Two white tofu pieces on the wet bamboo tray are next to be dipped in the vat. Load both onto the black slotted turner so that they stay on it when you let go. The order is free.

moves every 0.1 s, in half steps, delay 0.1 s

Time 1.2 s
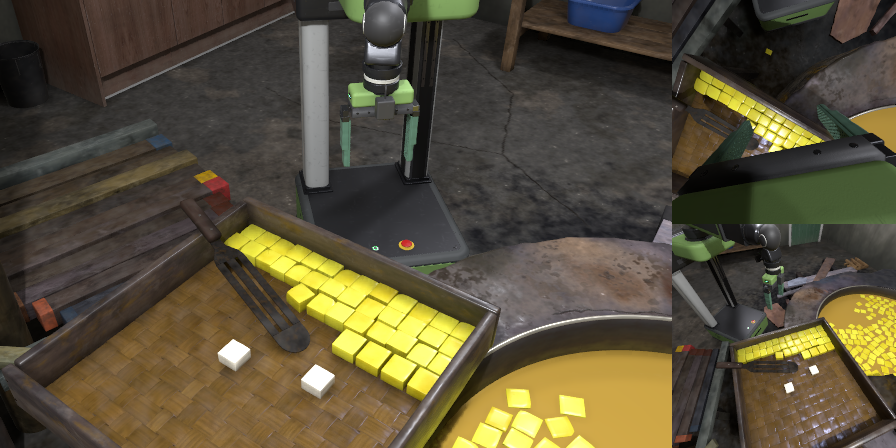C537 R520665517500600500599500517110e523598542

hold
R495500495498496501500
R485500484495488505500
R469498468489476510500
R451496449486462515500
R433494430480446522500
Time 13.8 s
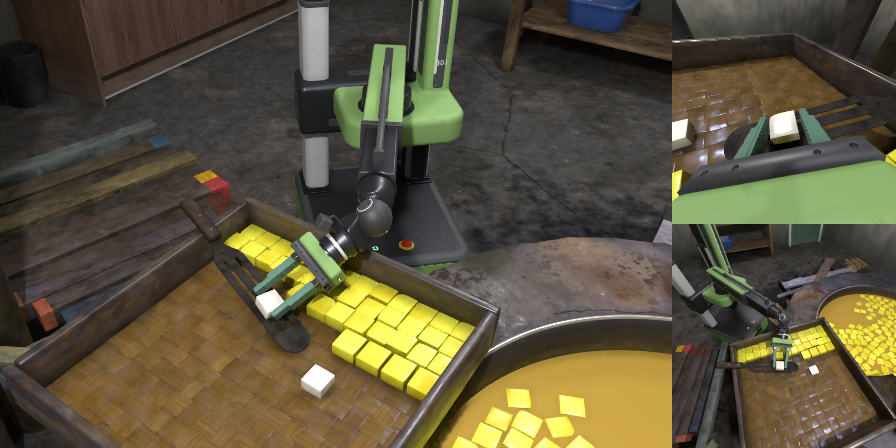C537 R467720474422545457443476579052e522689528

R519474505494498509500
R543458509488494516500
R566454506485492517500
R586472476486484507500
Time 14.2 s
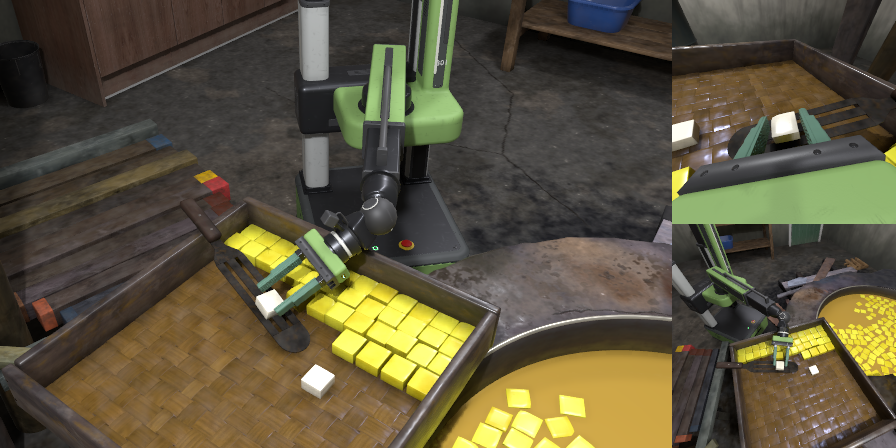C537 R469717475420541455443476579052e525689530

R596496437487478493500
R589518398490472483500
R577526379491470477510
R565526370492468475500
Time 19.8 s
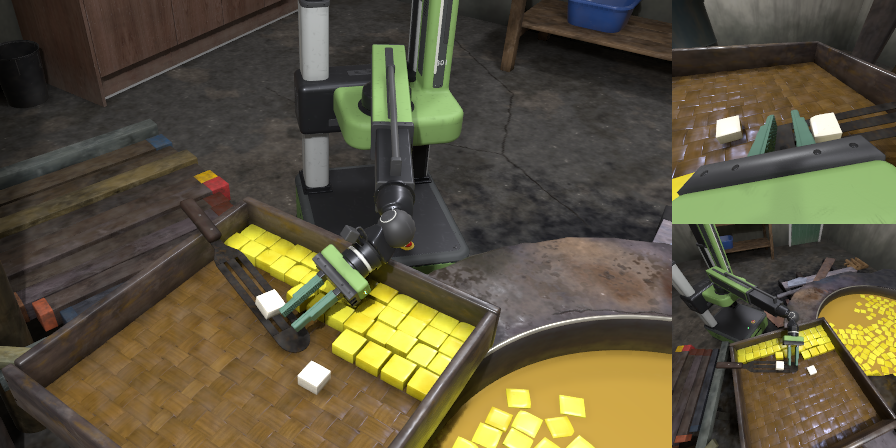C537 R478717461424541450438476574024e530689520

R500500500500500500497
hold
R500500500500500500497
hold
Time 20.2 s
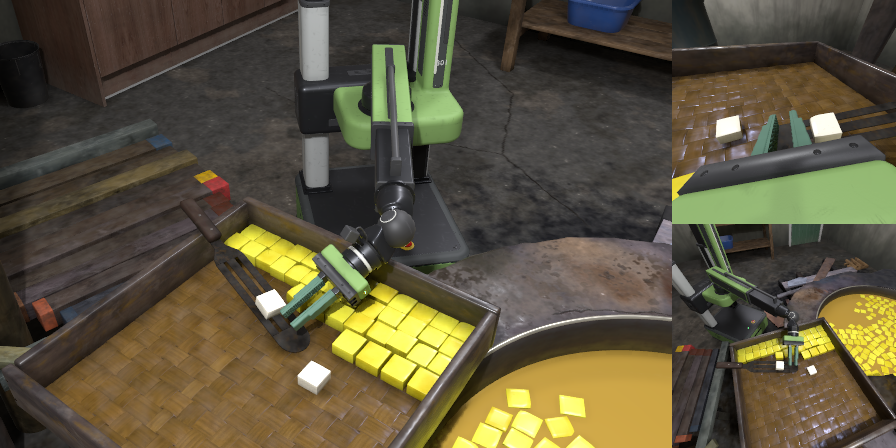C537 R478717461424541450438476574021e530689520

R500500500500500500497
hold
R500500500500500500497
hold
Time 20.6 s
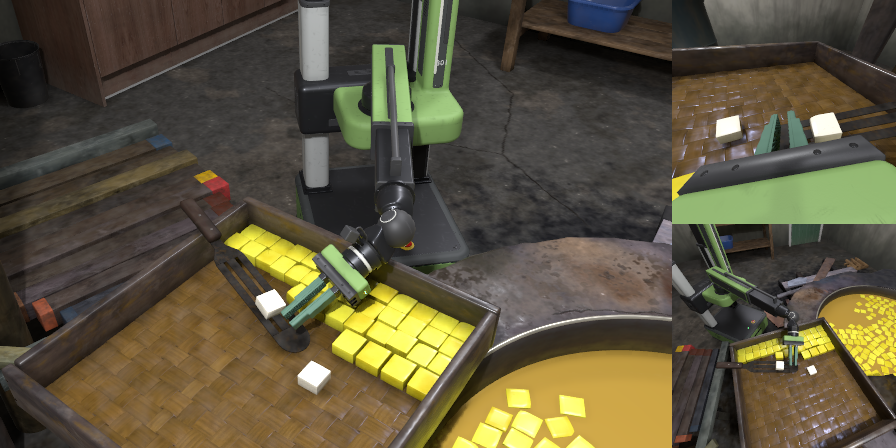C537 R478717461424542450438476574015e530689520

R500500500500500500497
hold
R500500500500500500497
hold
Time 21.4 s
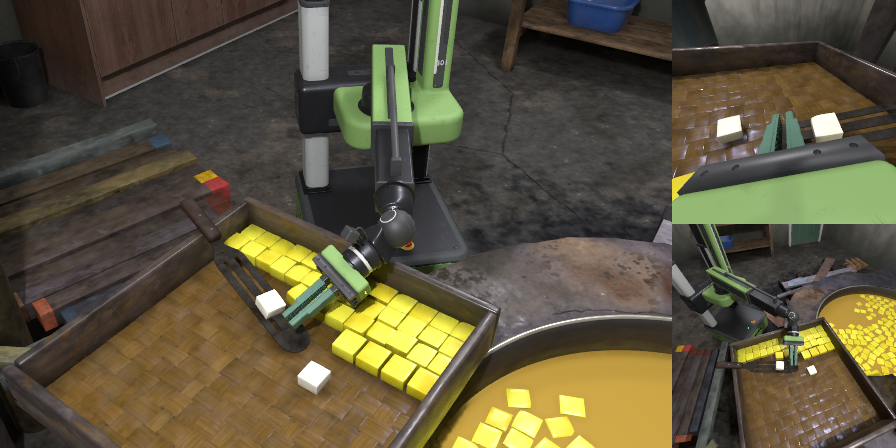C537 R479717460425542449437476574016e530689520

R548512432486474480531
R556510423483470477500
R556504423482470479500
R549500434484474482500
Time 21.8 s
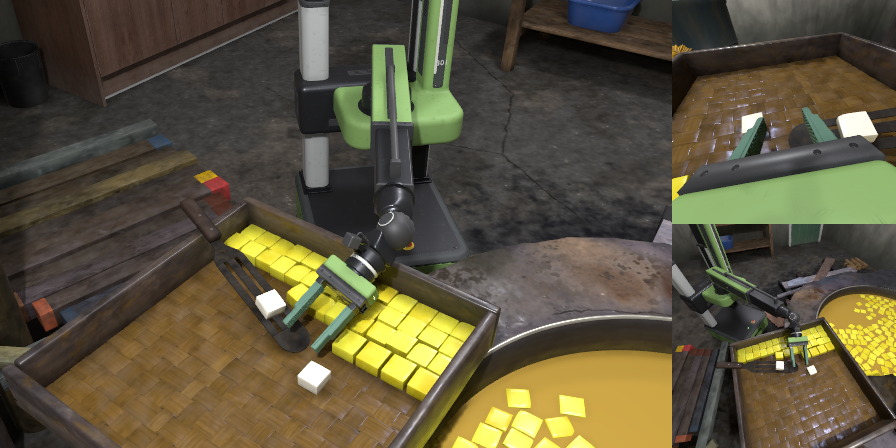C537 R487719449437545436425489565062e530689517

R540498448487478486500
R527498466492484490500
R518498478495490495500
hold
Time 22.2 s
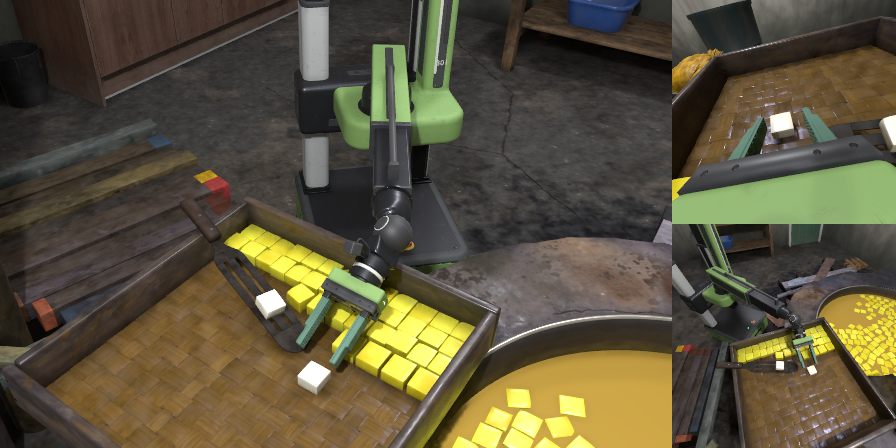C537 R492719442448544427418498558062e529689516

hold
hold
hold
R492508492503500497500
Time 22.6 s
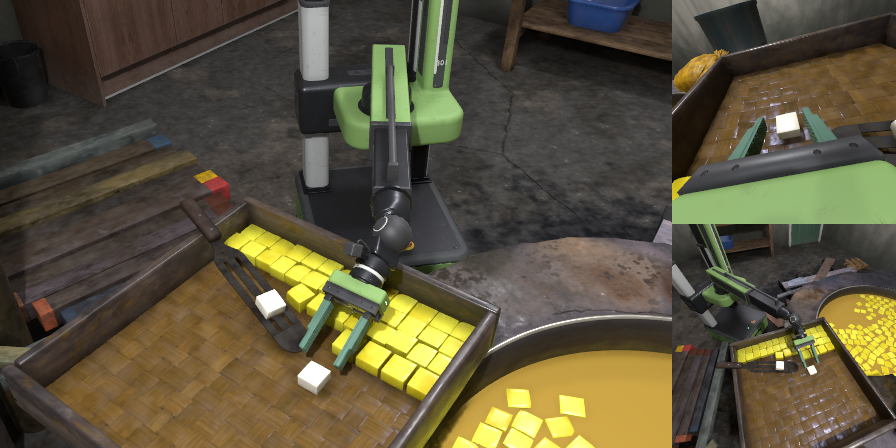C537 R493719440450544426417499556062e528689515

R483516484505500495497
R478532474513500491509
R478542472517500488497
R483542477517500488500
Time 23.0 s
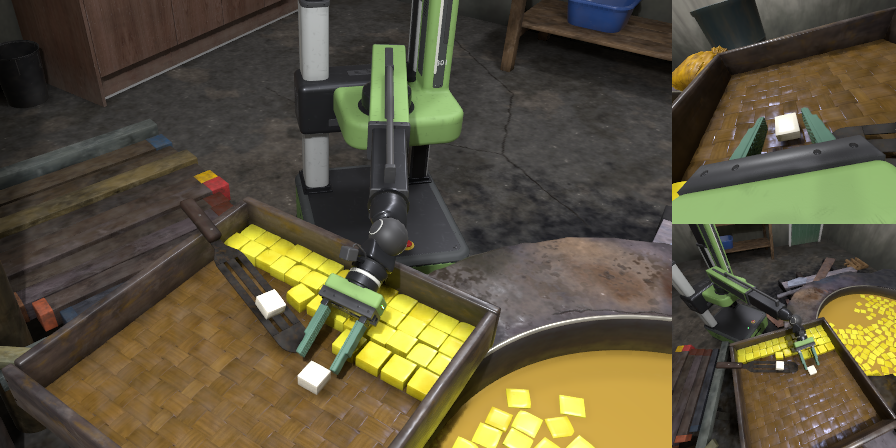C537 R492721438451547427417500556061e526689512

R489536485515500489500
R496522493510500494497
hold
R500504500502500499497
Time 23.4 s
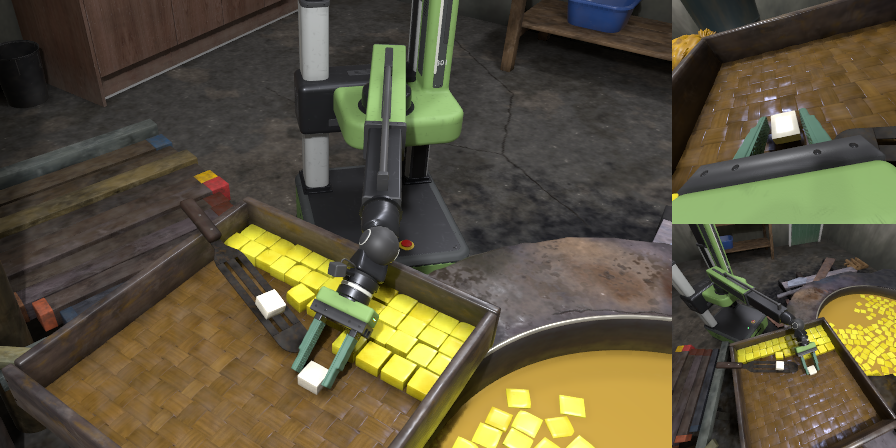C537 R489727435454556431417500556053e522689506

R500502500
R500500500500500500497
R500500500
R500500500500500500497
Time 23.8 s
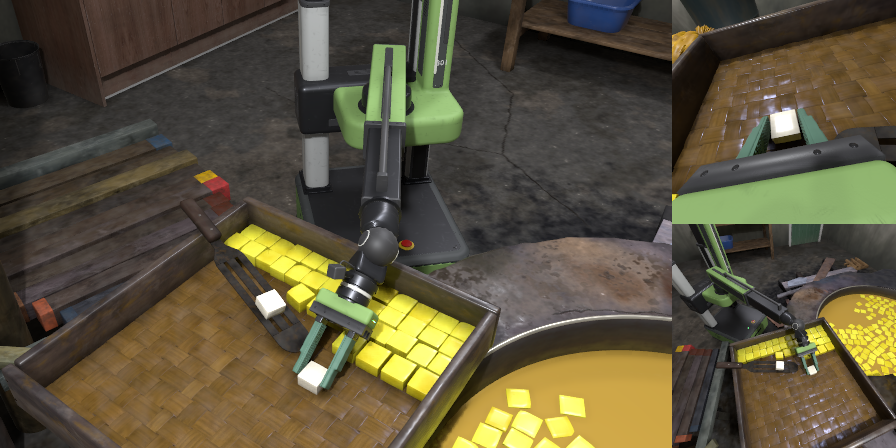C537 R489727435454557432417500556047e522689506

hold
R500500500500500500497
hold
hold
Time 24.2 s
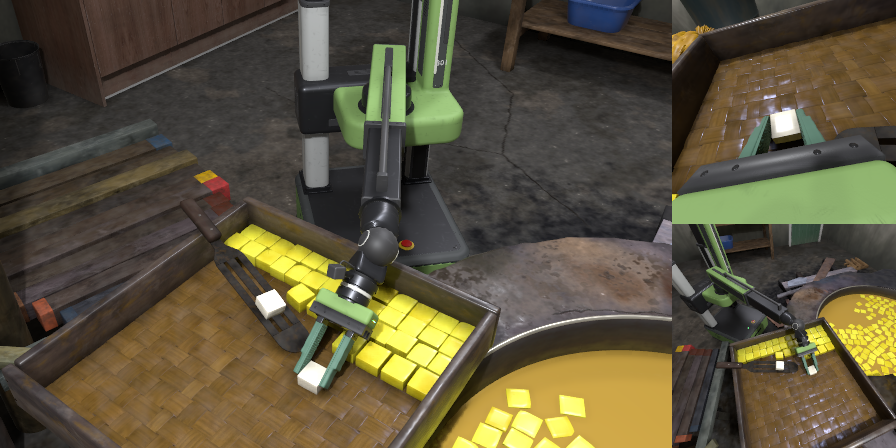C537 R489727435454557432417500556043e522689506

R500490500495500503500
R501478502490500506500
R495460513486504515500
R486448530485510521500
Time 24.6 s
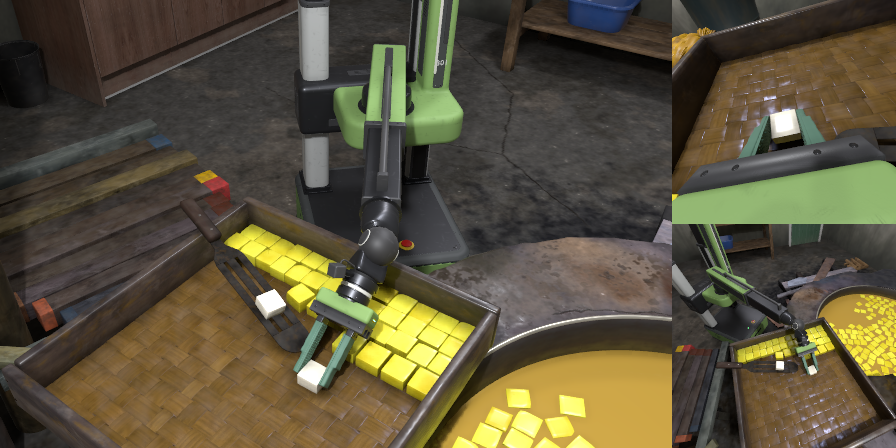C537 R489726435453555431417500556043e523689507

R473450557491518527500
R463458582499524529500
R458470597507528529500
R457480599512530526500
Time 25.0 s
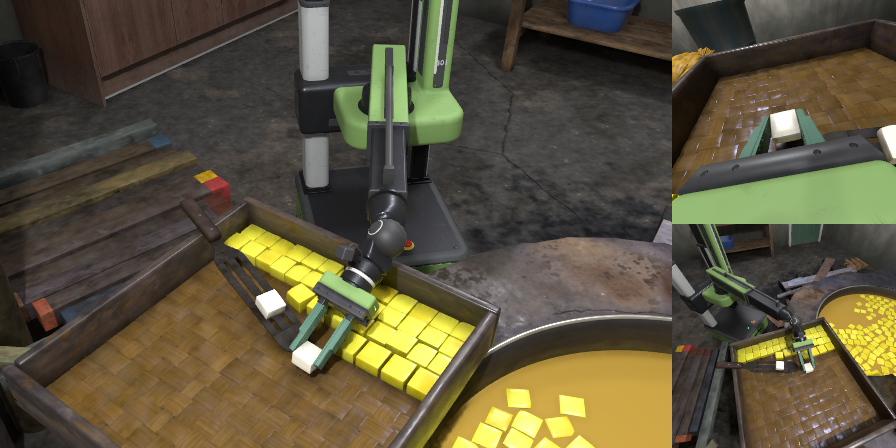C537 R486719443442545432422493562043e527689513

R464490586514528520500
R472496569513524514500
R482500547511516507500
R488502532509512504500
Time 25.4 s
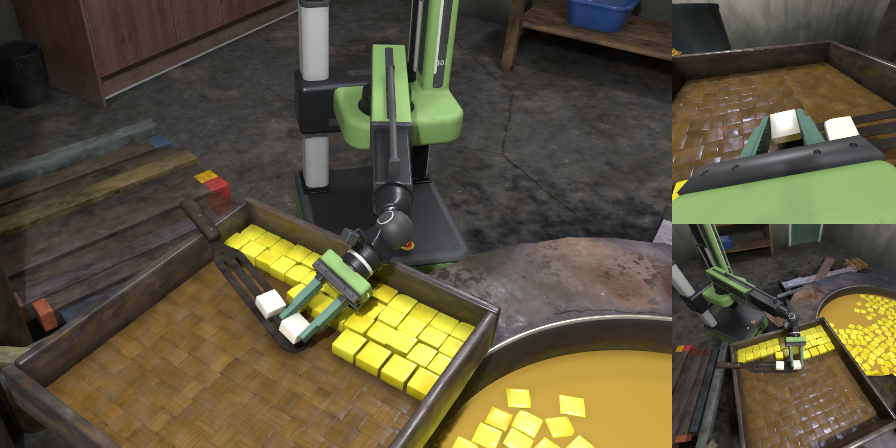C537 R480717458427541446435479573043e530689520

R492502517
hold
hold
hold
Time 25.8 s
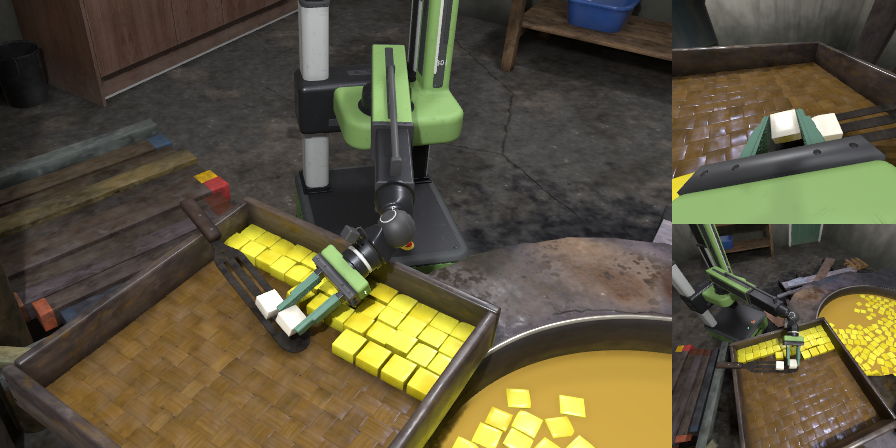C537 R478717461424541450438476574043e530689520

hold
R498512501503502495500
R495524503508502492500
R493532504509504488500
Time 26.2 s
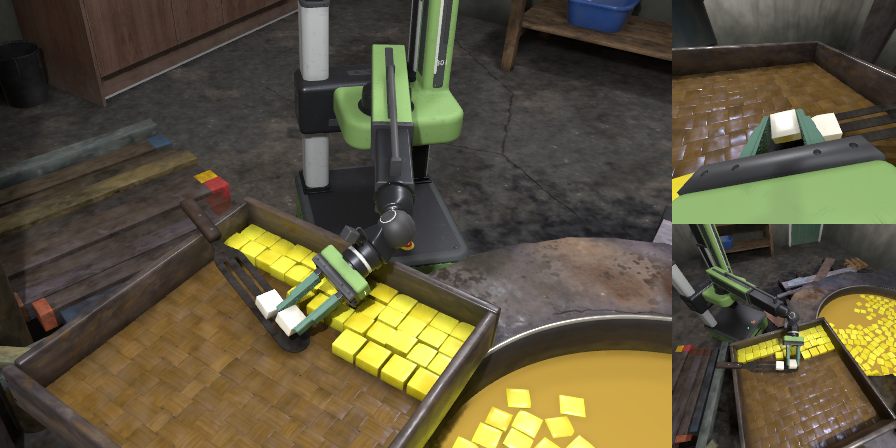C537 R478717461424542450438476574043e530689519

R493532504511504488500
R495528505509504490500
R497520503506502491500
R498512501
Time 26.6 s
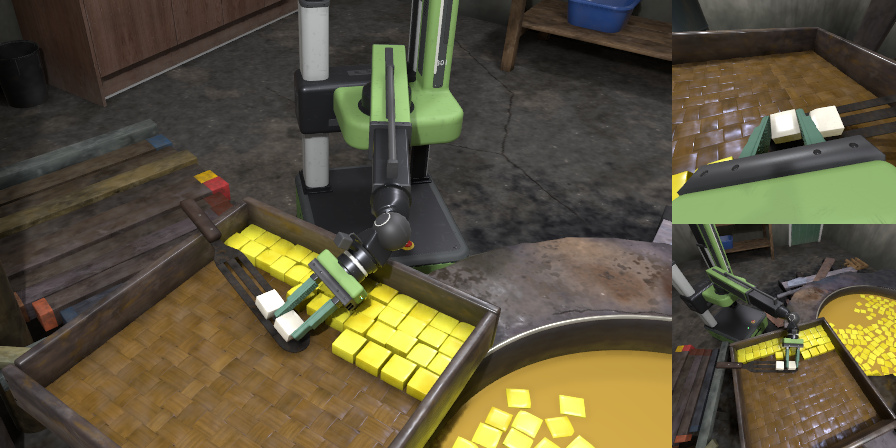C537 R477722462426549454438475574043e528689517

hold
hold
R500502500
hold
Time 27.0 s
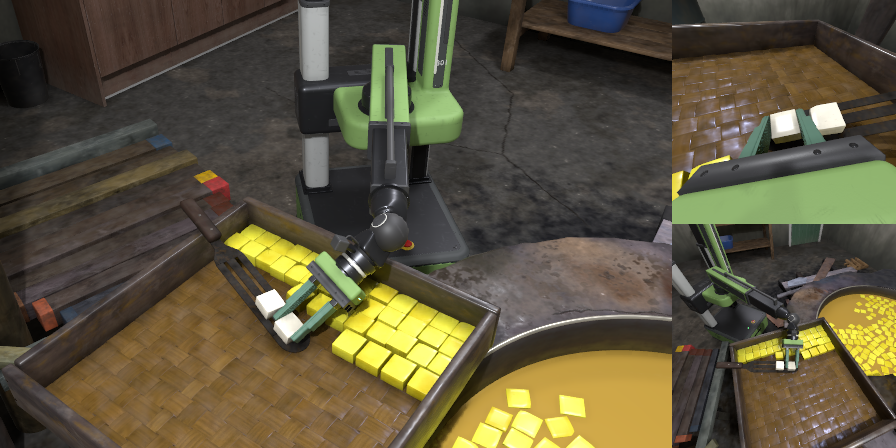C537 R477724462427551455438476574043e527689517

hold
R500500500500500500509
hold
R500500500
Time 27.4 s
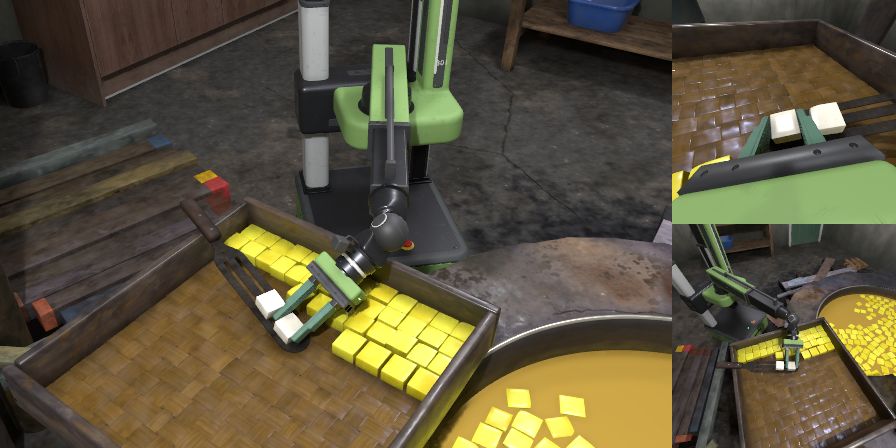C537 R477724462427552455438476574051e527689517

hold
R504496501500500502500
R508488502497498505500
R517476506494498509500
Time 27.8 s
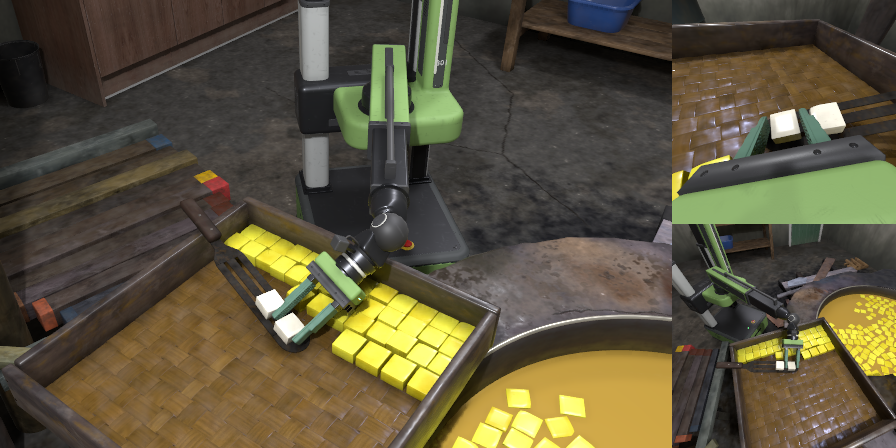C537 R477724462427551455438476574052e527689517

R526464511488496514500
R530460512488496516500
R528464511488496514500
R520474509
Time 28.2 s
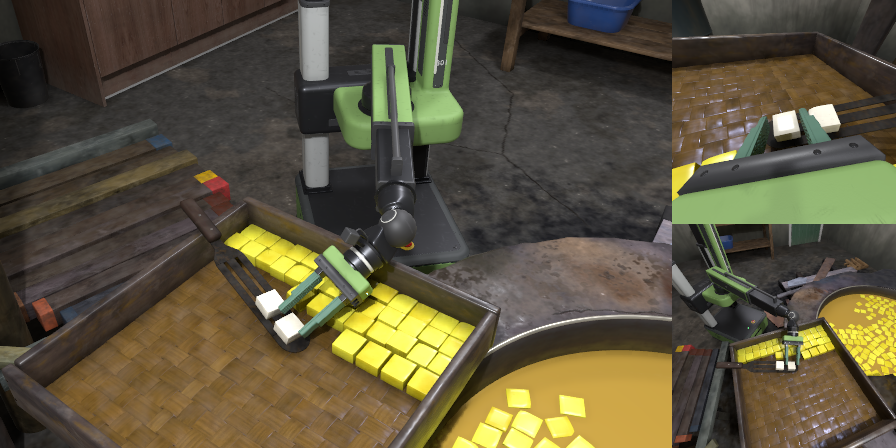C537 R480719463425545452438476574052e532689521

R511484505495498505500
hold
hold
hold
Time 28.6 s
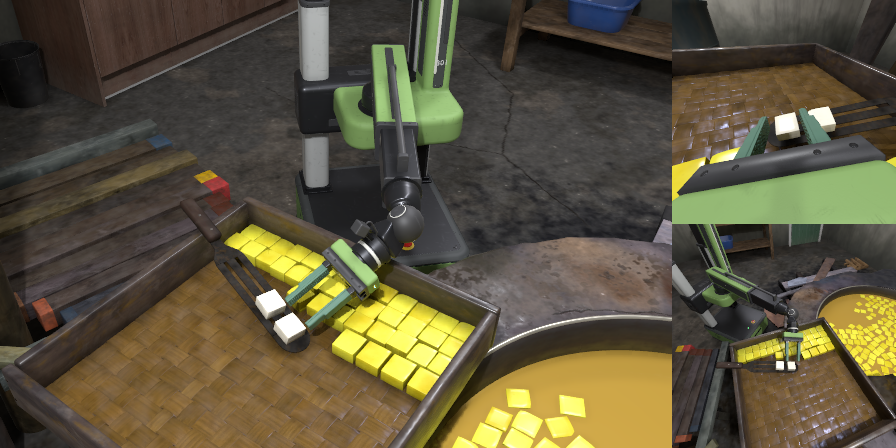C537 R483716464424540449438476574052e534689524

hold
R500496500
R500484500e500484500
R500468500e500468500
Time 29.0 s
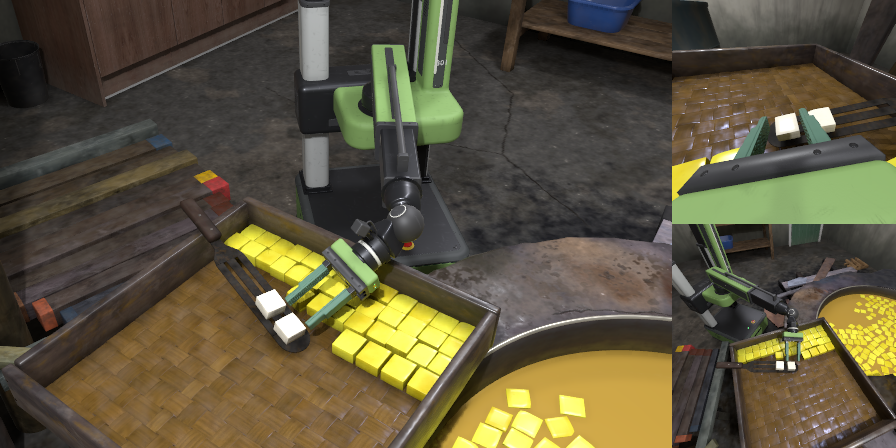C537 R483716464424540449438476574052e534689524

R500448500e501454502
R500434500e503444503
R500428500e503440503
R500430500e503440503
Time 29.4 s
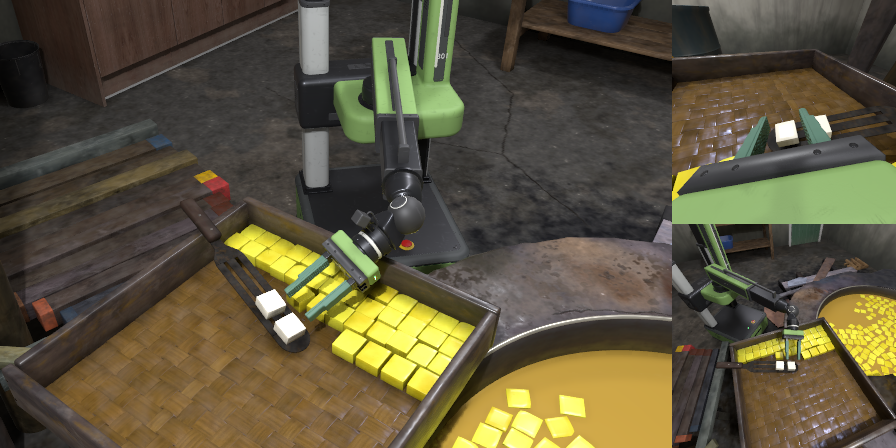C537 R483709464424539449438476574052e534683524

R500432500e501440502
R500434500e502440500
R500436500e502440500
R500444500e500440500
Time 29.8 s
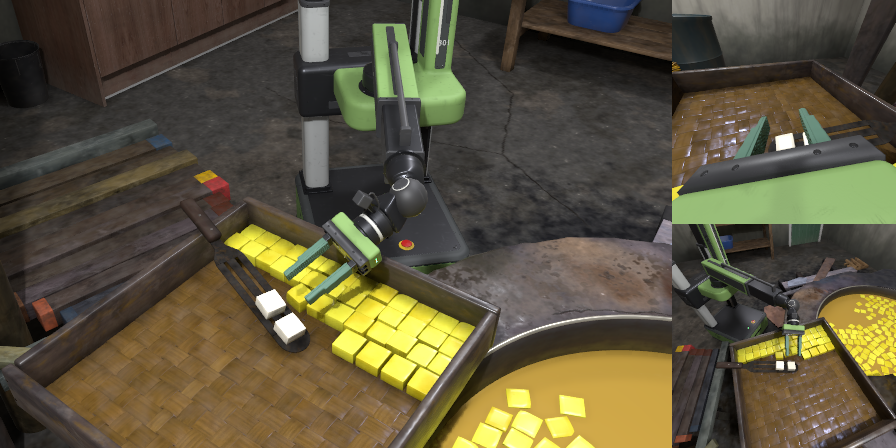C537 R483699464423538449438476575052e535673524

R500458500e498450500
hold
R500490500
hold
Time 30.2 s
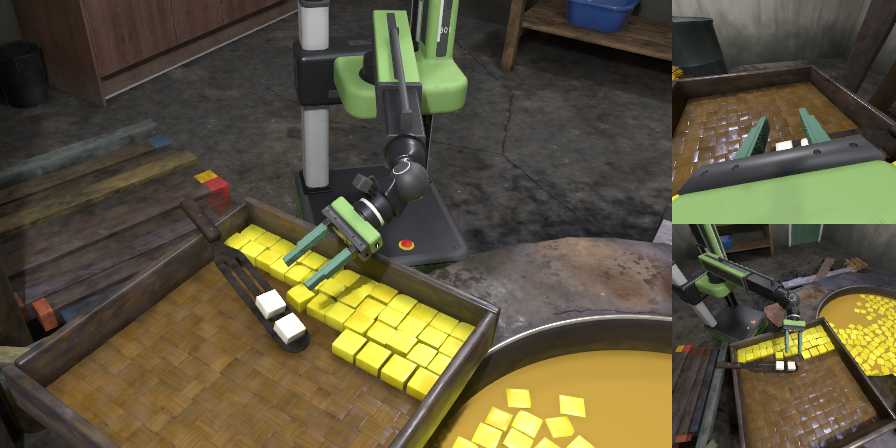C537 R483691464424540449438476574052e534665524

hold
hold
hold
hold
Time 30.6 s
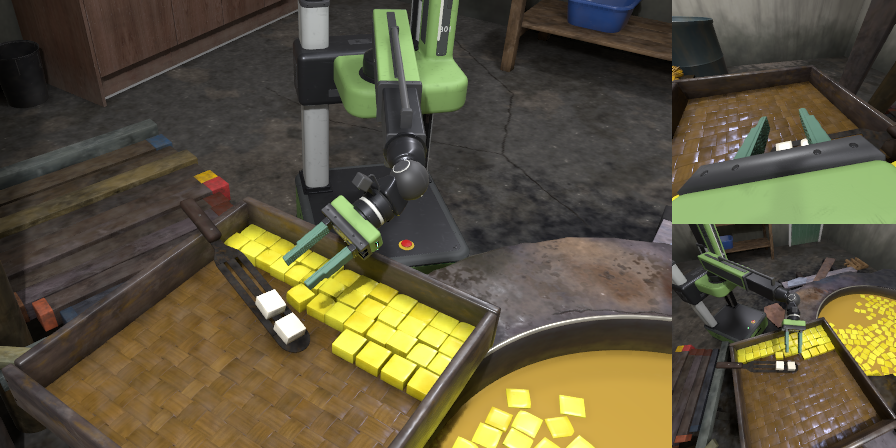C537 R483691464424540449438476574052e534664524

hold
hold
hold
hold
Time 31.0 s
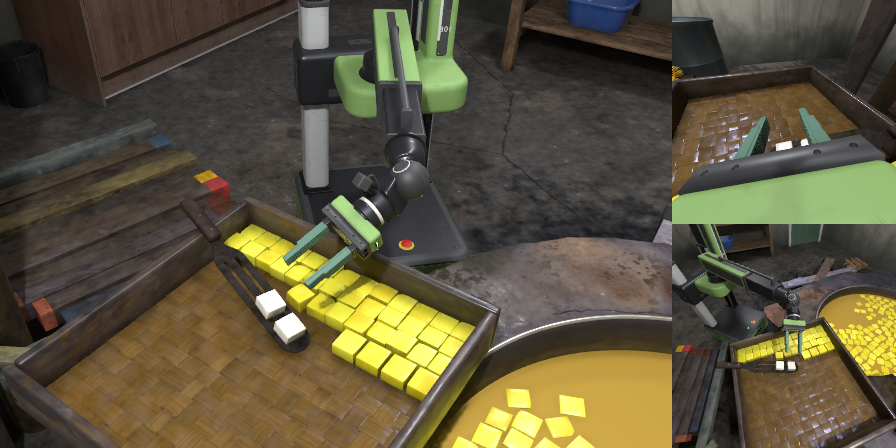C537 R483691464424540449438476574052e534664524

hold
hold
hold
hold
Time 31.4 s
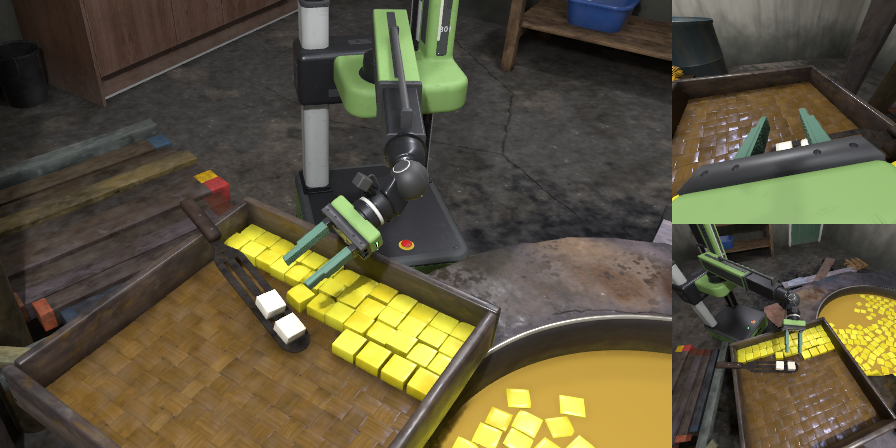C537 R483691464424540449438476574052e534664524

hold
hold
hold
hold
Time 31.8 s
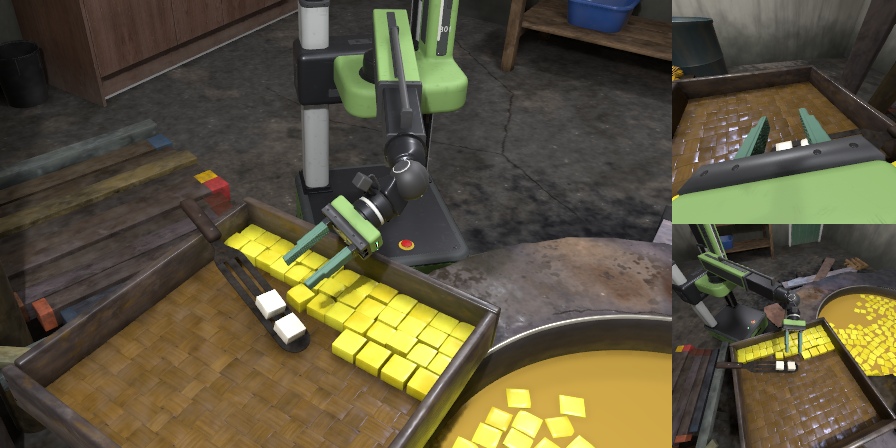C537 R483691464424540449438476574052e534664524

done
